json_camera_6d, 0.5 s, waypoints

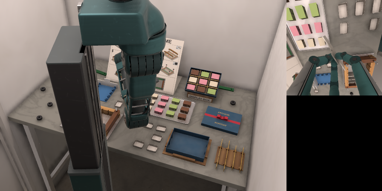R -22 1 1389, 1 78 63, -85 34 -41, 1, tips 0 -8 152, 10 6 152, -6 4 152. Base. Camera 1012, 0 -78 -63
{"arm": {"position": [-0.022, 0.001, 1.389], "rotation": [0.529, 0.531, -0.662, -0.849, 0.337, -0.407], "gripper": 0.001, "thumb": [0.000, -0.008, 0.152], "index": [0.010, 0.006, 0.152], "middle": [-0.006, 0.004, 0.152]}, "base": [0.000, 0.000, 0.000]}

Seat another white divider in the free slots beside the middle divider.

{"arm": {"position": [-0.022, 0.001, 1.390], "rotation": [0.528, 0.531, -0.663, -0.849, 0.337, -0.407], "gripper": 0.000, "thumb": [0.000, -0.002, 0.149], "index": [0.002, 0.001, 0.148], "middle": [0.000, 0.000, 0.148]}, "base": [0.058, 0.009, 0.309]}
